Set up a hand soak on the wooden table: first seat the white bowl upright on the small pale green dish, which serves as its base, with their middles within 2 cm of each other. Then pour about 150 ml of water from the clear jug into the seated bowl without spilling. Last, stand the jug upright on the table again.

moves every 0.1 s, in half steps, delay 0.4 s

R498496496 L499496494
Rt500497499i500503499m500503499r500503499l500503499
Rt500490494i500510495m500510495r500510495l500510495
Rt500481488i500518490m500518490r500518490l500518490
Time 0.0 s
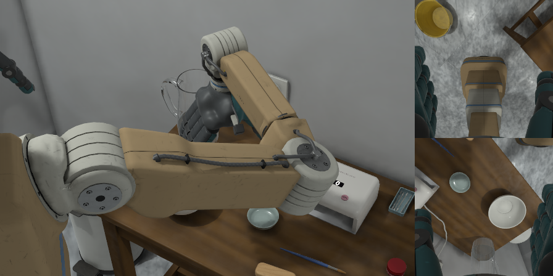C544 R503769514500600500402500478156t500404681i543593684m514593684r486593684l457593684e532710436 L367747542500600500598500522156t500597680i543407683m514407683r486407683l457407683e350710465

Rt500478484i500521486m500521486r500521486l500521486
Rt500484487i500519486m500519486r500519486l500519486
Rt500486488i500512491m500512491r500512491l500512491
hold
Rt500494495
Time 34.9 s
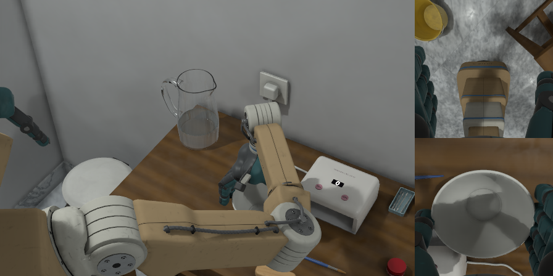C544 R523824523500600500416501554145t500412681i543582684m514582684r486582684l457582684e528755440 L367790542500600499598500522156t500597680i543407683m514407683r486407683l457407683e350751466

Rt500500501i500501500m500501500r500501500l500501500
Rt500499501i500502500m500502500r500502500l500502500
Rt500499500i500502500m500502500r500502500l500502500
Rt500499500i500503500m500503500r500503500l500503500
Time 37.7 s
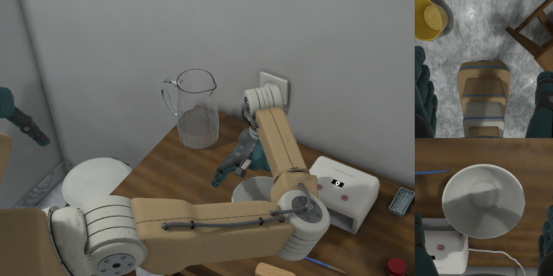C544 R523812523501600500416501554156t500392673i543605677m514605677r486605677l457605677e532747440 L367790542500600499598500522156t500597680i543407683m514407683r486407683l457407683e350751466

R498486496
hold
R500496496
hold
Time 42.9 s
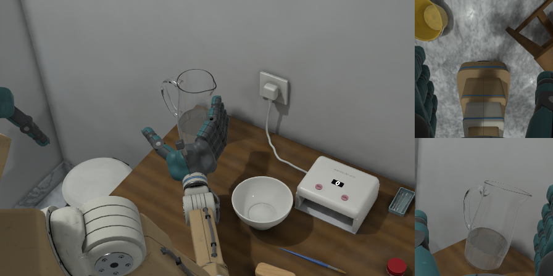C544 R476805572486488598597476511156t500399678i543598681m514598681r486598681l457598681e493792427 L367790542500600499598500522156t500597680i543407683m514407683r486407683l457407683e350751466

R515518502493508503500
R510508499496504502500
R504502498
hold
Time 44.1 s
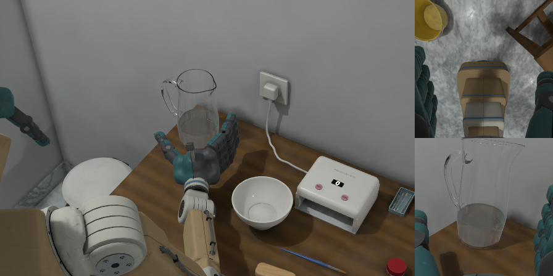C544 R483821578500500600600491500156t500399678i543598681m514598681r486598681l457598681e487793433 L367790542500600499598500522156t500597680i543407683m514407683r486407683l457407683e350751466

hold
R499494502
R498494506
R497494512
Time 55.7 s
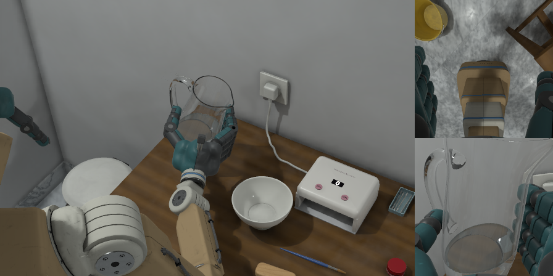C544 R488802572512488599597521491104t500430680i543560683m514560683r486560683l457560683e490793425 L367790542500600498598500522156t500597680i543407683m514407683r486407683l457407683e350752466

R503484469512504519500
R502486471512502519500
R502486471512502519500
R503488469512502519500
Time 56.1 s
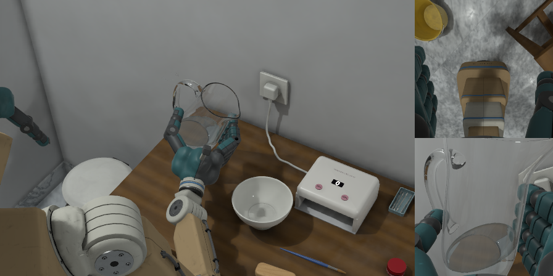C544 R489800566516483597593535491104t500430680i543560683m514560683r486560683l457560683e489795420 L367790542500600498598500522156t500597680i543407683m514407683r486407683l457407683e350752466

R502490471513502520500
R503494473513504520500
R502494475512504519500
R502494475512502519500
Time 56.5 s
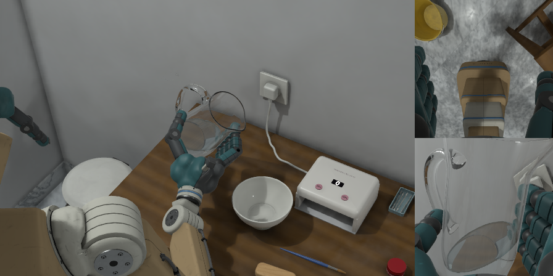C544 R490799559521478595587548492104t500430680i543560683m514560683r486560683l457560683e488796415 L367790542500600499598500522156t500597680i543407683m514407683r486407683l457407683e350752466

R502492478512502519500
R501492479510502518500
R500490481509502515500
R501490479510502514500
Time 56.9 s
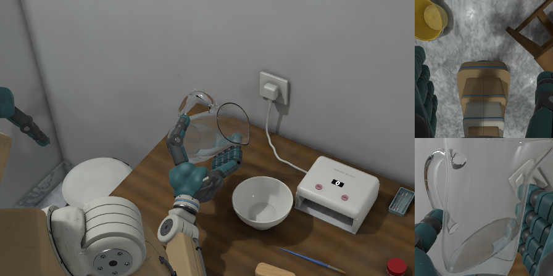C544 R490799553527473593579561495104t500430680i543560683m514560683r486560683l457560683e484797411 L367790542500600499598500522156t500597680i543407683m514407683r486407683l457407683e350752466

R500490481509502513500
R501492484507502511500
R501490487507500511500
R502490489506500509500
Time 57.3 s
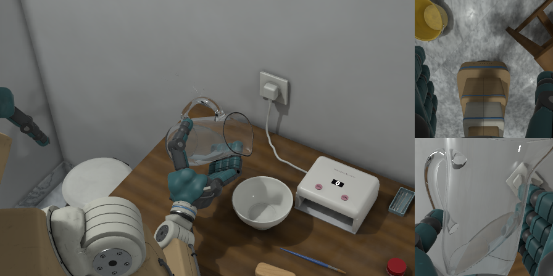C544 R491799549531470590571570499104t500431680i543560683m514560683r486560683l457561683e482798409 L367790542500600499598500522156t500597680i543407683m514407683r486407683l457407683e350751466

R501490491506502506500
R499490494
R498490496502500504500
hold
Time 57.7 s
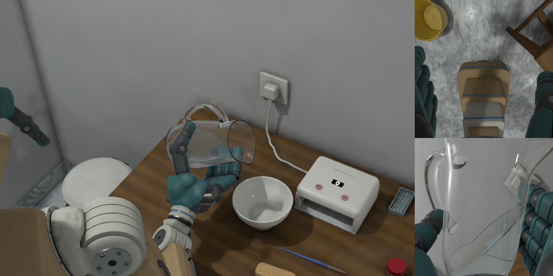C544 R491799546534468589566575501104t500431680i543561683m514561683r486561683l457561683e480798407 L367790542500600499598500522156t500597680i543407683m514407683r486407683l457407683e350751466

hold
hold
hold
hold
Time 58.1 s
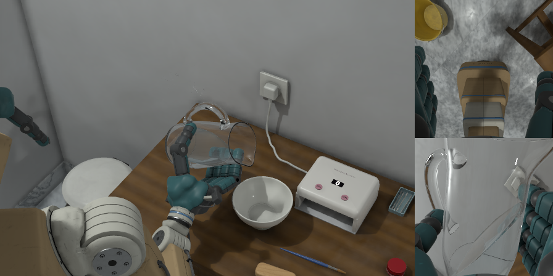C544 R492799545535468588564577503104t500431680i543561683m514561683r486561683l457561683e479799407 L367790542500600499598500522156t500597680i543407683m514407683r486407683l457407683e350751466

hold
R498492499
hold
hold
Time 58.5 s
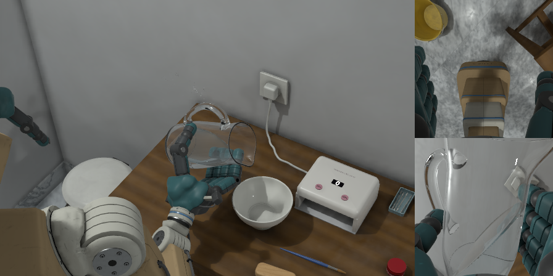C544 R492799545535468588564577503104t500431680i543561683m514561683r486561683l457561683e479799406 L367790542500600499598500522156t500597680i543407683m514407683r486407683l457407683e350751466

R498490499
hold
hold
hold
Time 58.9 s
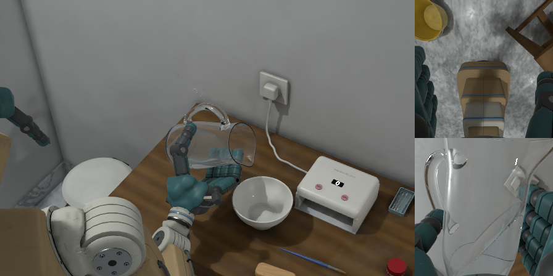C544 R492799545535468588564577503104t500431680i543561683m514561683r486561683l457561683e479799407 L367790542500600499598500522156t500597680i543407683m514407683r486407683l457407683e350751466

hold
hold
hold
hold
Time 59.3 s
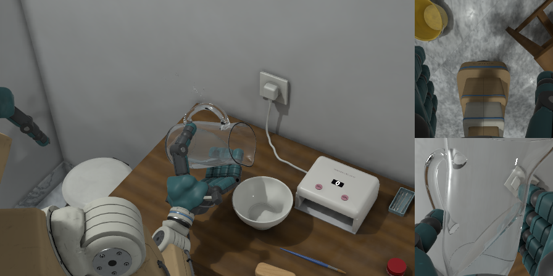C544 R492799545535468588564577503104t500431680i543561683m514561683r486561683l457561683e479799407 L367790542500600499598500522156t500597680i543407683m514407683r486407683l457407683e350751466

hold
hold
hold
hold
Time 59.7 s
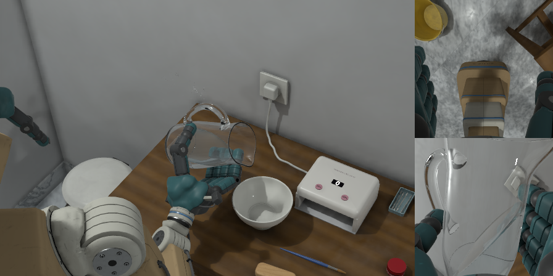C544 R492799545535468588564577503104t500431680i543561683m514561683r486561683l457561683e479799407 L367790542500600499598500522156t500597680i543407683m514407683r486407683l457407683e350751466

hold
hold
hold
hold
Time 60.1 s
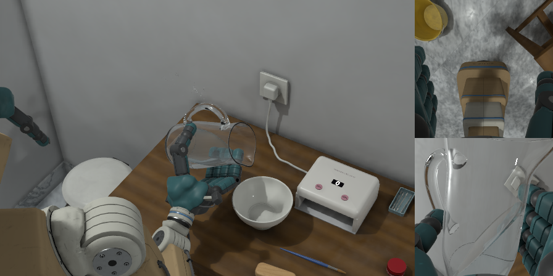C544 R492799545535468588564577503104t500431680i543561683m514561683r486561683l457561683e479799407 L367790542500600499598500522156t500597680i543407683m514407683r486407683l457407683e350751466

hold
hold
hold
hold
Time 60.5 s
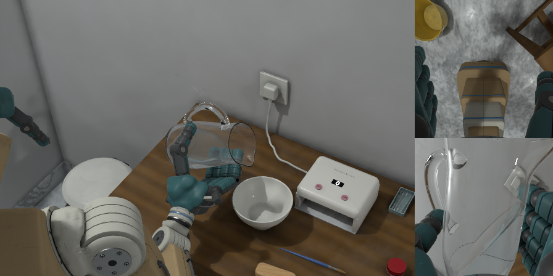C544 R492799545535468588564577503104t500431680i543561683m514561683r486561683l457561683e479799407 L367790542500600499598500522156t500597680i543407683m514407683r486407683l457407683e350751466

hold
hold
R500490500
R500490500502500504500
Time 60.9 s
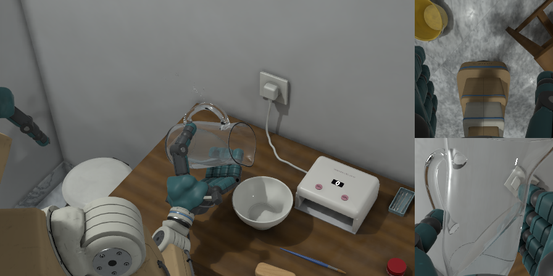C544 R492799545535468588564577503104t500431680i543561683m514561683r486561683l457561683e479799407 L367790542500600499598500522156t500597680i543407683m514407683r486407683l457407683e350751466

R498490499504500505500
R498492499504500505500
R498492499504500505500
R498490499504500505500
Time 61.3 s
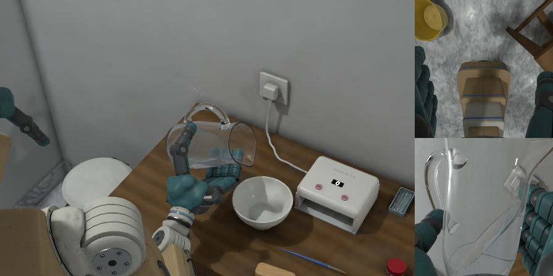C544 R492799545535468588564577503104t500431680i543561683m514561683r486561683l457561683e479799407 L367790542500600499598500522156t500597680i543407683m514407683r486407683l457407683e350751466

R501490498503500507500
R501490498503500507500
R499492497504500505500
R498492499506500506500
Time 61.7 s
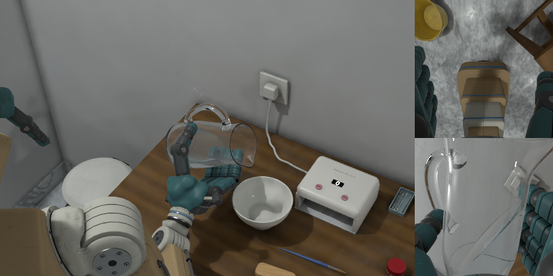C544 R492799545536467587562578504104t500431680i543561683m514561683r486561683l457561683e479799407 L367790542500600499598500522156t500597680i543407683m514407683r486407683l457407683e350751466

R498492499505500508500
R498492499505500508500
R499492497505500508500
R499490497
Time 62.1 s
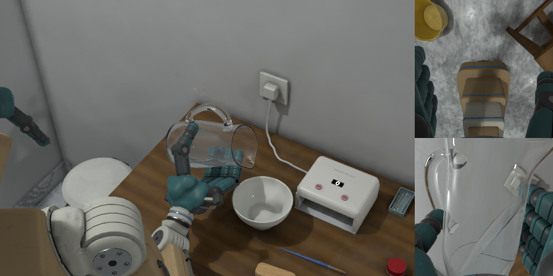C544 R492799545537466587560580505104t500431680i543561683m514561683r486561683l457561683e479799408 L367790542500600499598500522156t500597680i543407683m514407683r486407683l457407683e350751466

R499488497504500505500
R498488499503500507500
R498488499505500508500
hold
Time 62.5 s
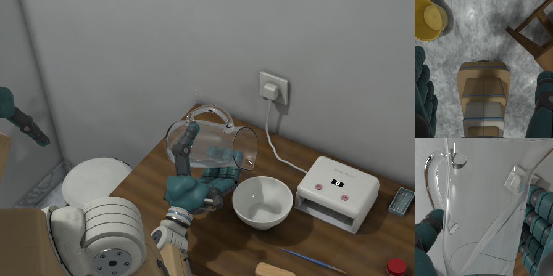C544 R492800545538466586556582508104t500431680i543561683m514561683r486561683l457561683e478799409 L367790542500600499598500522156t500597680i543407683m514407683r486407683l457407683e350751466

R499488497504500505500
hold
R499488497502500504500
hold
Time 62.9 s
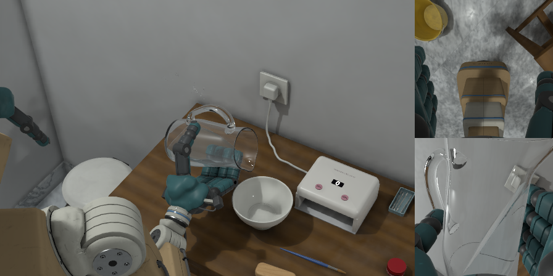C544 R492799545540465585553584509104t500431680i543561683m514561683r486561683l457561683e477799409 L367790542500600499598500522156t500597680i543407683m514407683r486407683l457407683e350751466

hold
hold
hold
hold
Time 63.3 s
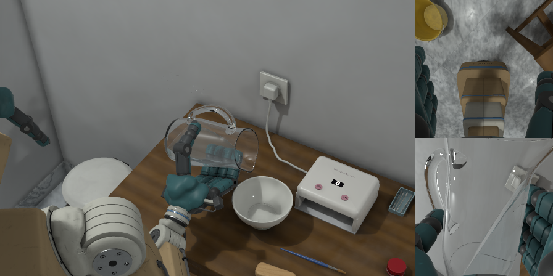C544 R492799545540465585551585510104t500431680i543561683m514561683r486561683l457561683e477799409 L367790542500600499598500522156t500597680i543407683m514407683r486407683l457407683e350751466

hold
hold
hold
hold
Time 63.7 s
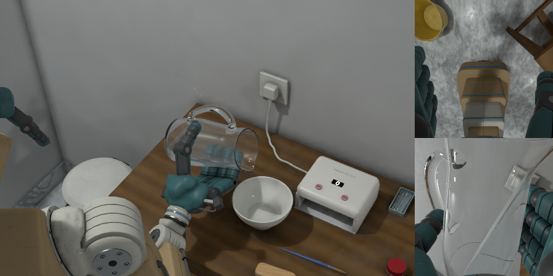C544 R492799545540465585552585510104t500431680i543561683m514561683r486561683l457561683e477799409 L367790542500600499598500522156t500597680i543407683m514407683r486407683l457407683e350751466

hold
hold
hold
hold
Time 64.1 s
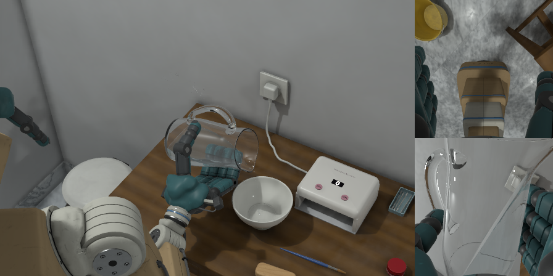C544 R492799545540465585552585510104t500431680i543561683m514561683r486561683l457561683e477799409 L367790542500600499598500522156t500597680i543407683m514407683r486407683l457407683e350751466

hold
hold
hold
hold
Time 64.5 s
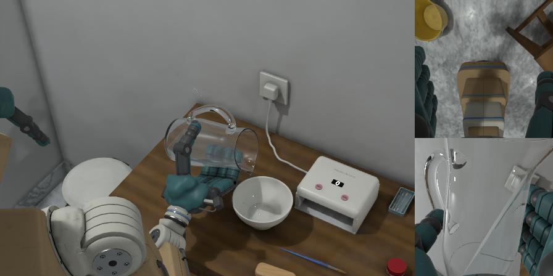C544 R492799545540465585552585510104t500431680i543561683m514561683r486561683l457561683e477799409 L367790542500600499598500522156t500597680i543407683m514407683r486407683l457407683e350751466

hold
hold
hold
hold
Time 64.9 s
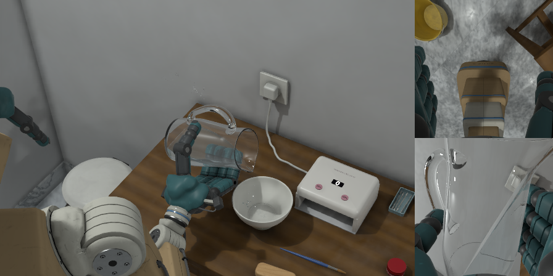C544 R492799545540465585552585510104t500431680i543561683m514561683r486561683l457561683e477799409 L367790542500600499598500522156t500597680i543407683m514407683r486407683l457407683e350751466

hold
hold
hold
hold
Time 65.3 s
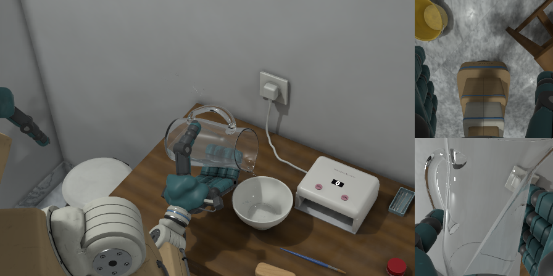C544 R492799545540465585552585510104t500431680i543561683m514561683r486561683l457561683e477799409 L367790542500600499598500522156t500597680i543407683m514407683r486407683l457407683e350751466

hold
hold
hold
hold
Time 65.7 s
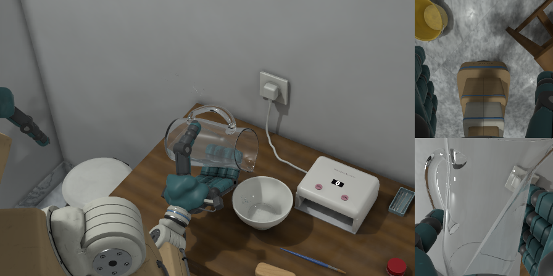C544 R492799545540465585552585510104t500431680i543561683m514561683r486561683l457561683e477799409 L367790542500600499598500522156t500597680i543407683m514407683r486407683l457407683e350751466

hold
hold
hold
hold
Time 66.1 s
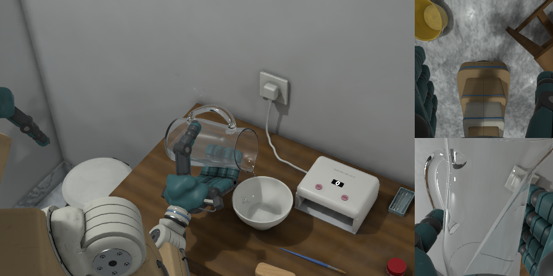C544 R492799545540465585552585510104t500431680i543561683m514561683r486561683l457561683e477799409 L367790542500600499598500522156t500597680i543407683m514407683r486407683l457407683e350751466

hold
hold
hold
hold
